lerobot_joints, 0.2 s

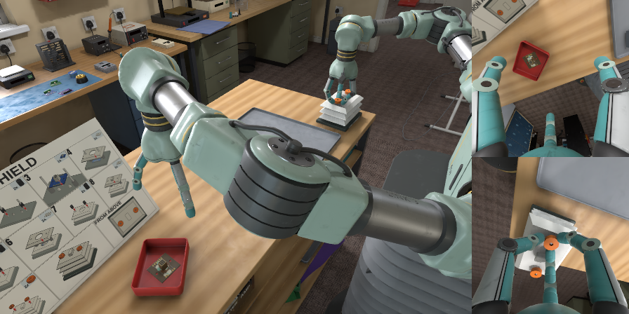R joints 119 63 -115 102 -111 106 -162, 460 -387 107, 0 0 -100, 96 -27 0, 24, tips 0 -20 146, 18 10 147, -17 10 147. L joints 121 37 -115 65 -105 118 -106, 578 327 221, 0 0 -100, 0 -100 0, 142, tips 0 82 147, 71 -41 147, -71 -41 147. Torso joints 305. Base. Camera 208 636 655, 45 -64 -62, -84 -54 -5
{"right_j1.pos": 118.6, "right_j2.pos": 62.6, "right_j3.pos": -115.3, "right_j4.pos": 102.3, "right_j5.pos": -111.3, "right_j6.pos": 106.2, "right_j7.pos": -161.5, "right_grip.pos": 17, "right_thumb_x.pos": 0.0, "right_thumb_y.pos": -19.6, "right_thumb_z.pos": 146.1, "right_index_x.pos": 17.7, "right_index_y.pos": 10.5, "right_index_z.pos": 146.6, "right_middle_x.pos": -17.1, "right_middle_y.pos": 9.6, "right_middle_z.pos": 146.8, "left_j1.pos": 121.3, "left_j2.pos": 36.8, "left_j3.pos": -115.2, "left_j4.pos": 64.9, "left_j5.pos": -105.4, "left_j6.pos": 117.9, "left_j7.pos": -105.9, "left_grip.pos": 100, "left_thumb_x.pos": 0.0, "left_thumb_y.pos": 82.0, "left_thumb_z.pos": 146.6, "left_index_x.pos": 71.1, "left_index_y.pos": -41.0, "left_index_z.pos": 146.5, "left_middle_x.pos": -71.1, "left_middle_y.pos": -41.0, "left_middle_z.pos": 146.5, "t1.pos": 305.1, "forward.pos": 0.0, "left.pos": 0.0, "turn_left.pos": 0.0}

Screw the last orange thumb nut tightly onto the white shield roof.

{"right_j1.pos": 117.8, "right_j2.pos": 62.6, "right_j3.pos": -114.4, "right_j4.pos": 102.2, "right_j5.pos": -111.7, "right_j6.pos": 106.7, "right_j7.pos": -152.6, "right_grip.pos": 5, "right_thumb_x.pos": 0.0, "right_thumb_y.pos": -16.1, "right_thumb_z.pos": 146.6, "right_index_x.pos": 16.3, "right_index_y.pos": 9.5, "right_index_z.pos": 146.6, "right_middle_x.pos": -13.4, "right_middle_y.pos": 7.8, "right_middle_z.pos": 146.7, "left_j1.pos": 121.3, "left_j2.pos": 36.8, "left_j3.pos": -115.2, "left_j4.pos": 64.9, "left_j5.pos": -105.4, "left_j6.pos": 117.9, "left_j7.pos": -105.9, "left_grip.pos": 100, "left_thumb_x.pos": 0.0, "left_thumb_y.pos": 82.0, "left_thumb_z.pos": 146.6, "left_index_x.pos": 71.1, "left_index_y.pos": -41.0, "left_index_z.pos": 146.5, "left_middle_x.pos": -71.1, "left_middle_y.pos": -41.0, "left_middle_z.pos": 146.5, "t1.pos": 305.1, "forward.pos": 0.0, "left.pos": 0.0, "turn_left.pos": 0.0}
